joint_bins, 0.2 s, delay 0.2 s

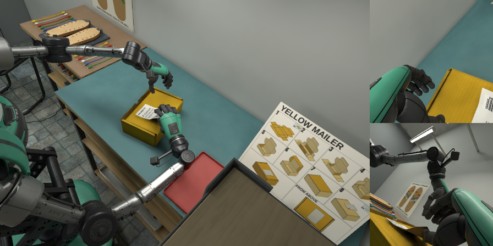R joints 38 27 -27 69 135 -71 -92, 540 -67 125, 10 88 -47, 7 46 88, 18, tips 15 29 124, 21 62 126, 4 62 125, -13 63 121, -28 65 109. L joints 71 23 -61 88 34 -84 53, 610 51 142, 3 1 -100, -100 -2 -3, 52, tips 15 -13 124, 21 -80 125, 4 -80 125, -12 -81 122, -27 -83 110. Torso joints 273. Base. Camera 242 -609 826, 40 50 -76, 84 -53 10

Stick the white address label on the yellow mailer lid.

130 131 122 127 134 129 125 48 128 128 128 128 128 128 128 128 128 128 128 128 128 128 128 128 128 128 128 128 128 128 136 128 128 128 128 128 128 128 128 128 128 128 128 128 128 128 128 128 128 128
